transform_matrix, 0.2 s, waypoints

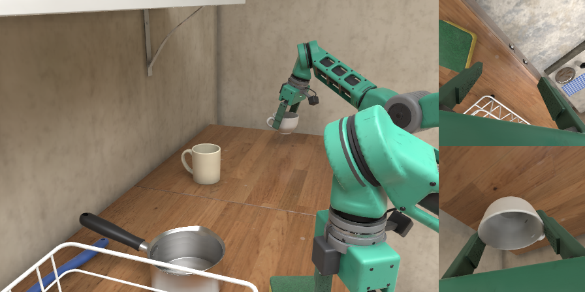R 230 -820 86, 21 -24 -95, 76 66 0, 86. L 475 31 87, 0 0 -100, 0 100 0, 104. Base. Camera 716 387 483, -20 -91 -35, -98 21 0
right matrix: -0.622 0.755 0.207 0.230 0.718 0.655 -0.236 -0.820 -0.314 0.002 -0.950 0.086; gripper: 0.086
left matrix: -1.000 0.000 0.000 0.475 0.000 1.000 0.000 0.031 0.000 0.000 -1.000 0.087; gripper: 0.104
base: 0.000 0.000 0.000

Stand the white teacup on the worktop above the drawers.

right matrix: -0.590 0.783 0.197 0.192 0.744 0.622 -0.244 -0.828 -0.314 0.002 -0.949 0.075; gripper: 0.080
left matrix: -1.000 0.001 0.000 0.475 0.001 1.000 0.000 0.031 0.000 0.000 -1.000 0.087
